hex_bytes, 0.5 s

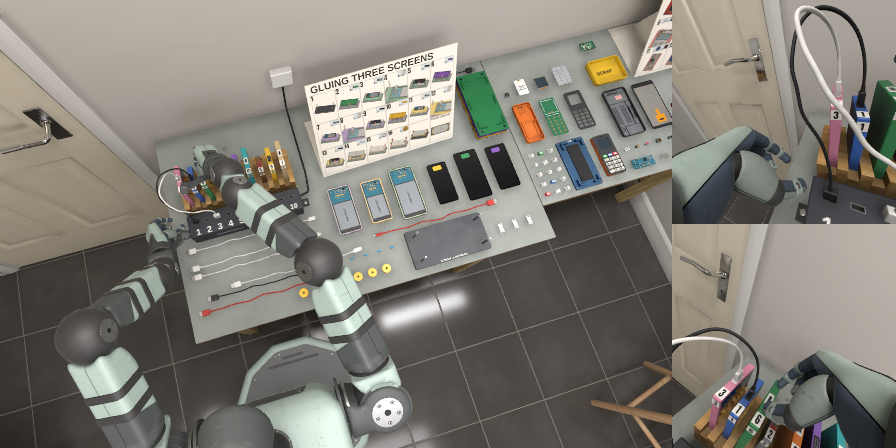R -320 1044 423, -39 92 -10, -31 -3 95, 11, tips 12 22 104, 12 57 105, 6 36 62, -8 34 55. L -402 1148 311, 30 79 54, 88 0 -48, 14, tips 13 -21 105, 13 -58 105, 5 -37 62, -8 -34 55. Base. Camera 1253, 2 96 26, 100 -2 0

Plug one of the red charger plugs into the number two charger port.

7647107BC8087D281ED738008008007F78117FF80080080080080080079B8287887BF740867D4A800800800800800800800800800800800800800800800
